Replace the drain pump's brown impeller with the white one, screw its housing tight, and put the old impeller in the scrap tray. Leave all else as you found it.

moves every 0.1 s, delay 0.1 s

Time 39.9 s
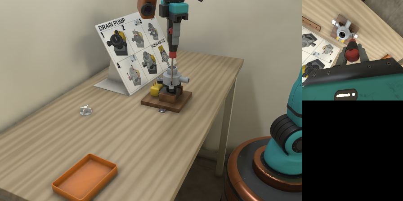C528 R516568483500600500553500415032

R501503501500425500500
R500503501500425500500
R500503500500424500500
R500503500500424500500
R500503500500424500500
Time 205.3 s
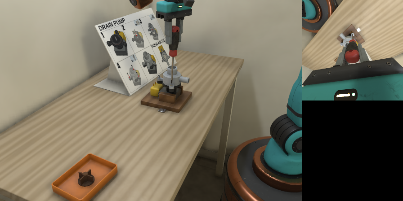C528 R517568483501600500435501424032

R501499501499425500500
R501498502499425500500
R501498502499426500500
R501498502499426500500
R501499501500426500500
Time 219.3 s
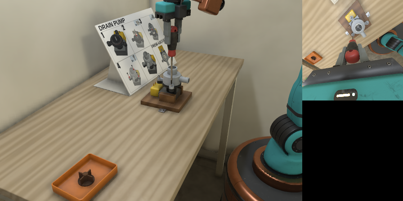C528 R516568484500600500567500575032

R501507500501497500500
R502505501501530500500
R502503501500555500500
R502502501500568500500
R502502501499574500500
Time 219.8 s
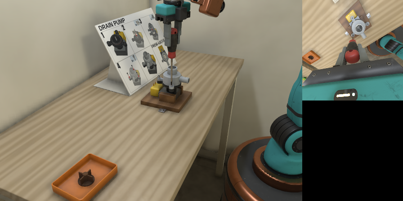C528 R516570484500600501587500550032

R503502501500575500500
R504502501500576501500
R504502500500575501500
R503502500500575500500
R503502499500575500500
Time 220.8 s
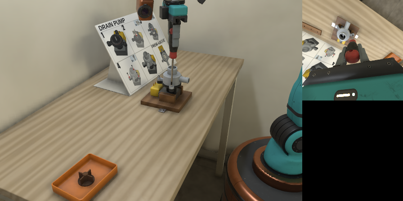C528 R517570483501600500505500400032

R501502498500575500500
R500502498500575500500
R500502498500576500500
R500502498500576500500
R499502499500576500500
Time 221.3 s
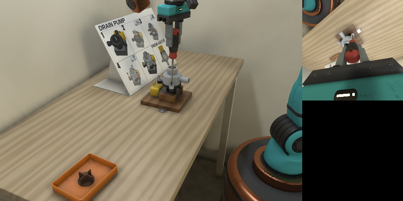C528 R517570483500600500418500443032

R499502499500575500500
R499502499500575500500
R499502500500575500500
R499502500500575500500
R499500500500565500500
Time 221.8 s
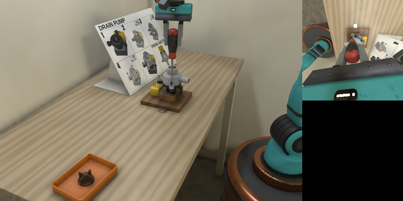C528 R516570483500600500408500540032

R499495500500544500500
R500492500500513500500
R501491500500477500500
R503493500500450500500
R503497500500434500500
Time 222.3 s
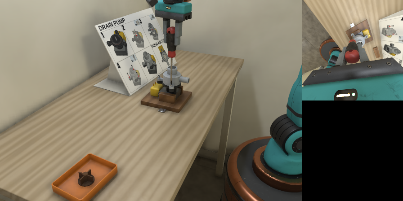C528 R516568483500600500414500551032

R503498500500428501500
R503499500500426501500
R503498500499426501500
R503499501500426500500
R502499501500426500500
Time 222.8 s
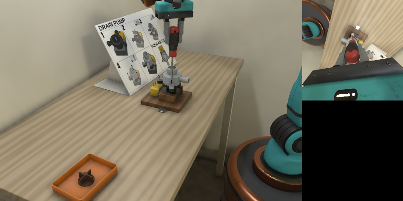C528 R516568483501600500410501456032

R502499502500426500500
R502498502499426500500
R502498502499425500500
R501499502499425500500
R501499502499425500500
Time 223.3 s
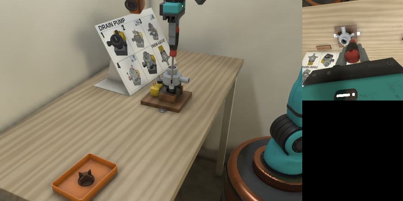C528 R517568483500600501491501400032

R500499502499426500500
R500499502500426500500
R500499502500426500500
R500499501500426500500
R500498501500426499500
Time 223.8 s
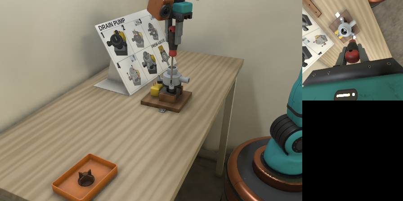C528 R516568484499600501580501440032

R500498501500426499500
R500498501500439499500
R500499500500461499500
hold
hold
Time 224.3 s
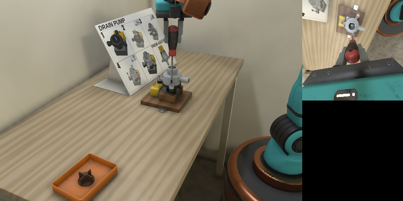C528 R516568484500600500600500509032

hold
hold
R501498501500496501500
R501499500500477501500
R500499500500455500500
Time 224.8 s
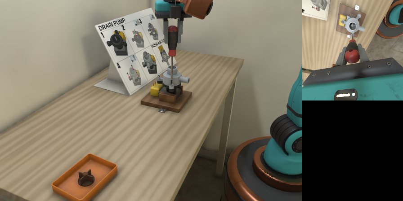C528 R516568484500600500599500515032

R500500499500438500500
R499500499500430499500
R500502500500441500500
R501506500500462500500
R501506500501497500500
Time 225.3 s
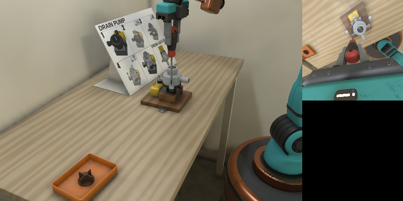C528 R515569484500600500558500581032

R502505501501531500500
R502502501500555500500
R502502501500568500500
R502502501500573500500
R502502501500575500500
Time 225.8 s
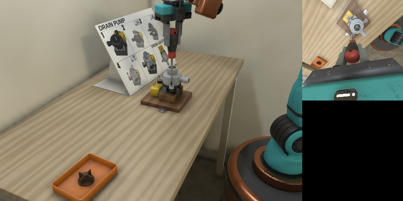C528 R516570484500600501595500531032

R503502501500575500500
R503502500500575501500
R503502500500575501500
R503502499500575501500
R503502499500575500500
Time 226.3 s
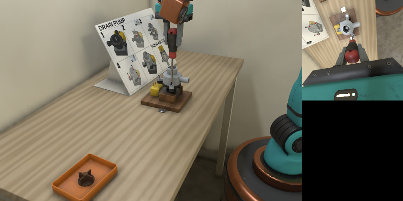C528 R516570484500600501577500436032

R503502499500576500500
R502502499500576500500
R502502498500576500500
R501502498500575500500
R501502498500575500500
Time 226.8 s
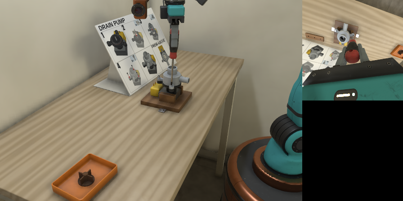C528 R517570483500600500485500401032

R501502498500575500500
R500502498500575500500
R500502498501575500500
R499502498500575500500
R499502499500575500500
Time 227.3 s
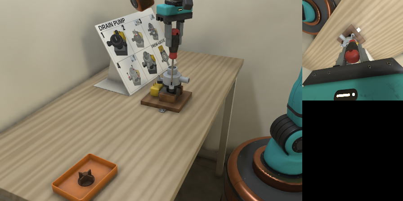C528 R517570483500600500408500461032

R499502499500575500500
R498502500500575500500
R498502500500576499500
R498500500500565499500
R499495500500544500500
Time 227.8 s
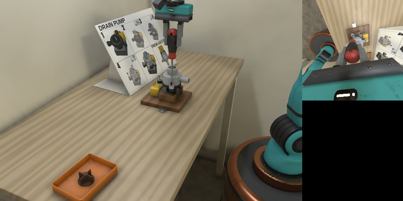C528 R516570483500600500418500557032

R500492500500512500500
R502492500500477500500
R503494500500450500500
R503497500500434500500
R503498500500428501500
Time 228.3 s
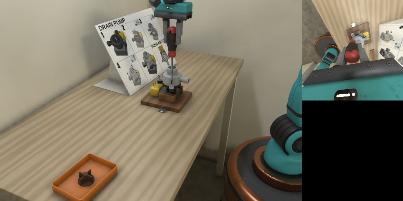C528 R516568483501600500406501535032

R503498500499427501500
R503498500499426501500
R503498501500426500500
R502499501500426500500
R502499502500426500500
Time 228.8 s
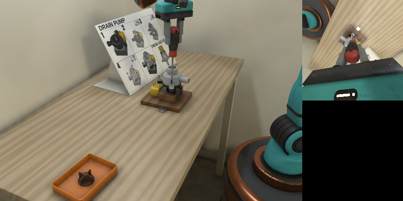C528 R517568483501600501421501439032

R502499502499425500500
R502498502499425500500
R501498502499425500500
R501499502499426500500
R500499502499426500500
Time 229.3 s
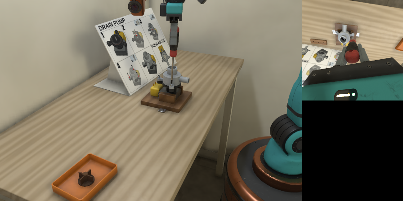C528 R517568483500600501511501401032

R500499502499426500500
R500499502500426500500
R500499502500425500500
R500499501500425500500
R499499501500426499500
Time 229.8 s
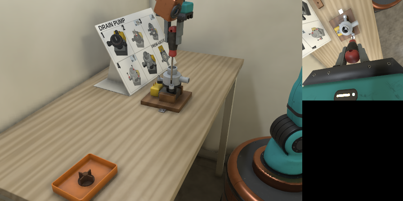C528 R516568484499600500590501457032

R499498500500440499500
R500499500500462499500
hold
hold
hold
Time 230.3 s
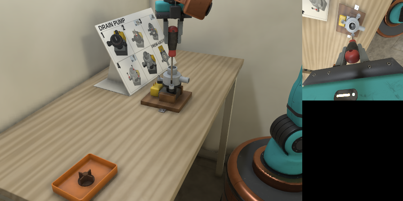C528 R516568484500600500600500509032

hold
R501498501500496500500
R500498500500477500500
R500499500500455500500
R500499499500437500500
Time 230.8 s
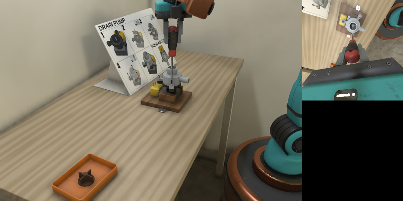C528 R516568484500600500596500528032

R500500499500430500500
R500502500500441500500
R500506500500462500500
R501507501501496500500
R502505501501530500500
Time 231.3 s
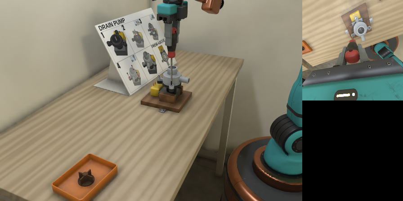C528 R515570484500600500557500582032

R502502501501556500500
R503502501500569500500
R503502501500574500500
R503502501500575500500
R503502501500575500500
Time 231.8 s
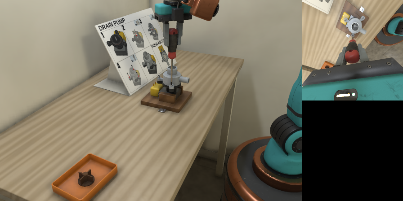C528 R516570484500600501599500511032

R503502501500576500500
R503502500500576500500
R503502500500576500500
R503502499500576500500
R502502498500575500500
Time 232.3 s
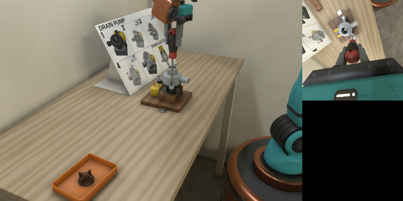C528 R517570484500600500561500421032

R502502498500575500500
R501502498500575500500
R501503498500576500500
R501503498500576500500
R500503498501576500500
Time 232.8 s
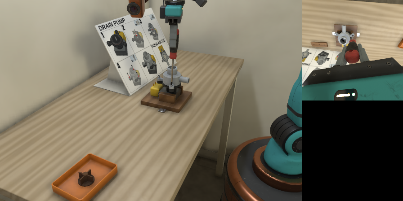C528 R517570483501600500465500406032

R500503498501576500500
R499503498501576500500
R499503499500576500500
R499503499500575500500
R499503499500575500500
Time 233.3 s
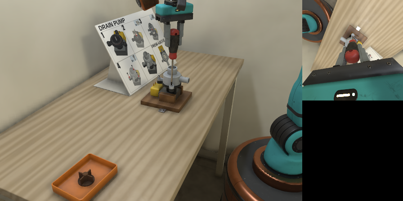C528 R516570483500600499402500482032

R499503499501561500500
R499503500500540500500
R500503500
R500503500500508500500
hold
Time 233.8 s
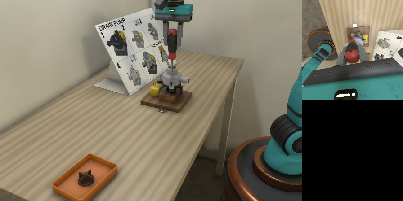C528 R516570483500600500406500534032

hold
R501503500500505500500
R500503500500524500500
R500503501500546500500
R499504501500564500500
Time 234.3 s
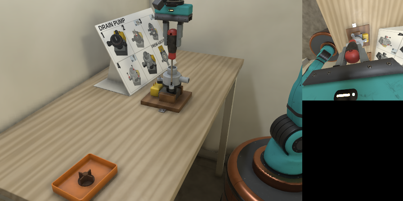C528 R516570483500600500414500551032

R499504502500572500500
R500504501500561500500
R500504501500541500500
hold
hold
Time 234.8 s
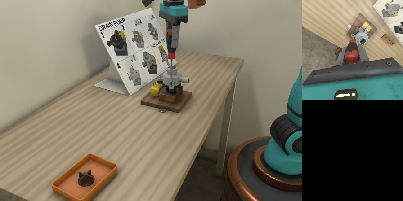C528 R515570483500600500466500594032

hold
hold
R501502500
R501495500
R501487500500499500500
R501484500500479500500
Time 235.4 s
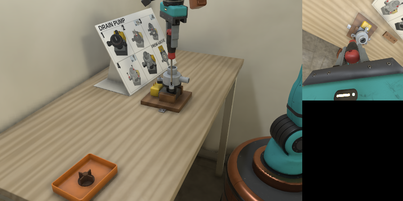C528 R515570483500600500468500595032

R500482499500456500500
R499487499500436500500
R495493499500428500500
R494494500500426500500
R493495501500426501500
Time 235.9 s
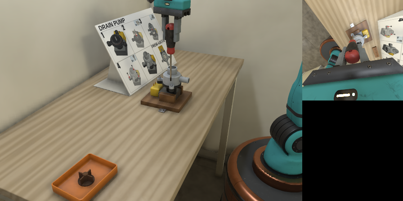C528 R514565483501600500411501547032

R492495502500427501500
R490495504499428501500
R489495507499428500500
R488496509499428500500
R488496512500427501500
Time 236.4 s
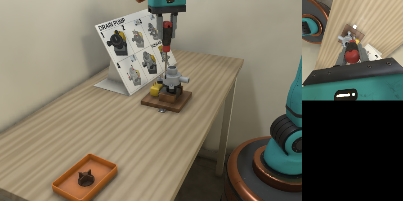C528 R510564484501600500413501451032

R489496513500427501500
R490497515500428501500
R491498517499428500500
R493499519499428500500
R495499520499428500500
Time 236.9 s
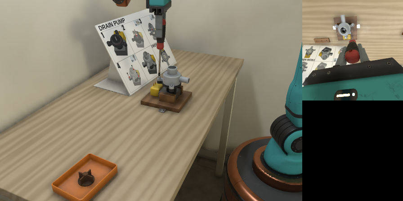C528 R505563490500600500493500400032

R497499519500428500500
R498499519500428500500
R500500517500428500500
R501501516500427499500
R503501514500427499500
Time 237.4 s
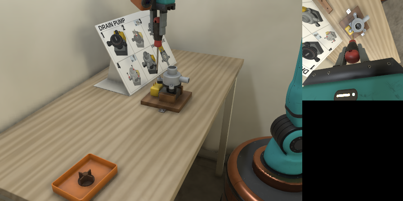C528 R504564497500600500580500439032

R503501513500427499500
R503502510500428500500
R503502508500428500500
R503503505500427500500
R502503503500426500500
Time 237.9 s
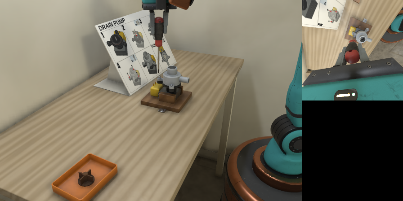C528 R505565501499600500594501534032

R501504501500425500500
R501504500501426500500
R501502499501442500500
R501500499501465500500
R501499499
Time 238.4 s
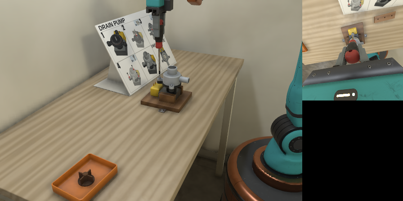C528 R505567501500600500534500594032

hold
R501499500
R501499500500499500500
hold
hold
R501499501
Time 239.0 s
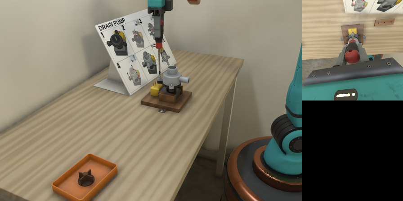C528 R505567501500600500529500596032

R501500501
R501505501
R501508500500504500500
R501508501500522500500
R502504501500544500500
R503502502500562500500
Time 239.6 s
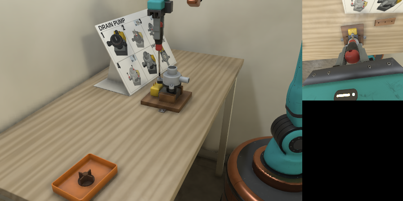C528 R505569502500600500540500592032

R503502502500570500500
R503501501500573500500
R503501501500574500500
R503501501500574500500
R503501500500574500500
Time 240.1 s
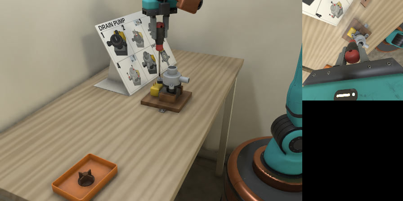C528 R506569502500600501598500521032

R504501500500574500500
R503501499500574500500
R503501499500574501500
R503501499500575501500
R503501498500575501500
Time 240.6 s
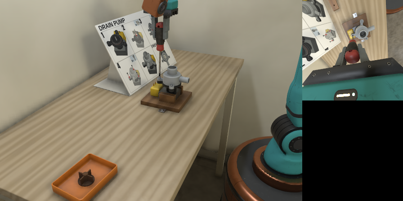C528 R507569502501600500570499429032

R502501498501575500500
R501501498501574500500
R500501498501574500500
R500501498501574500500
R500501498501574500500
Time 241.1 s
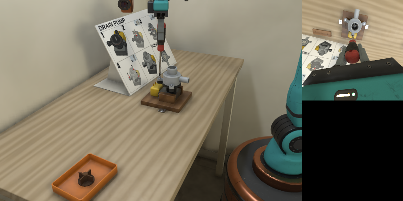C528 R507569501501600499476500403032

R500501498501574500500
R499501498501574500500
R499501499501575500500
R498501499501575500500
R498501500500574500500
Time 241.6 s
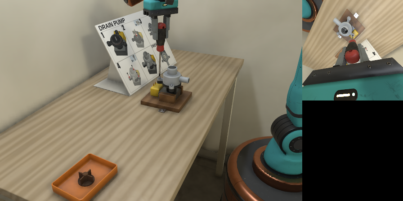C528 R506569500500600499405500469032

R498501501500574500500
R498501501500574500500
R499501502500574500500
R499498501500560500500
R500493501500538500500
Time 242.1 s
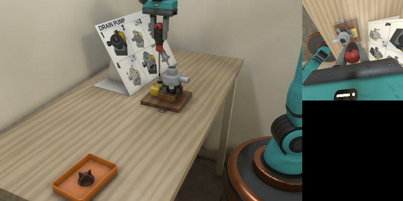C528 R505569500500600499423500564032

R501491500500504500500
R502491500500470500500
R503495499500445500500
R503497499500432500500
R503499499500428501500
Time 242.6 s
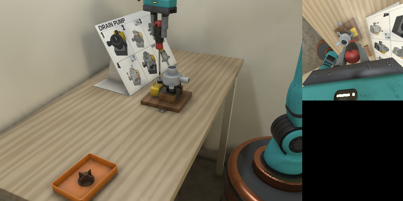C528 R506567500500600499414501551032

R503498500500427501500
R503498500500426501500
R503498501500426501500
R503499501500426501500
R503499502500426501500
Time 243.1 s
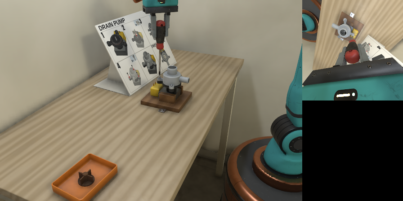C528 R506567500500600500411500455032

R503499502500426500500
R502499502500425500500
R502499502500425500500
R501499503499425500500
R501498503499426500500
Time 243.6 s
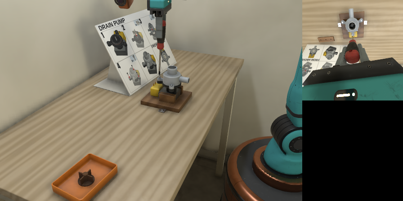C528 R507567501500600501492501400032

R500498503500426500500
R500499502500426500500
R500499501500426500500
R499499501500425499500
R499499501500427499500
